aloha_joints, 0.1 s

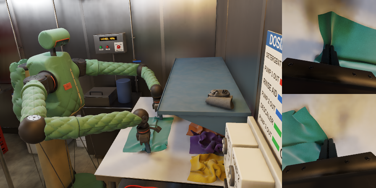R joints 86 55 -98 105 -100 72 -139, 787 -304 920, 13 5 -99, 18 -98 -3, 2. L joints 77 38 -86 105 73 -86 72, 772 102 917, 11 1 -99, 8 -100 0, 2. Torso joints 704. Base. Camera 1104 -1336 1646, -29 89 -34, 96 28 -8
[1.341, 0.662, -1.509, 1.828, 1.268, -1.498, 1.248, 0.02, 1.503, 0.968, -1.710, 1.835, -1.742, 1.261, -2.423, 0.02, 0.704, 0.000, 0.000, 0.000]

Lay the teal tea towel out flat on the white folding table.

[1.342, 0.662, -1.510, 1.826, 1.268, -1.502, 1.245, 0.00, 1.503, 0.966, -1.713, 1.834, -1.747, 1.264, -2.420, 0.00, 0.704, 0.000, 0.000, 0.000]
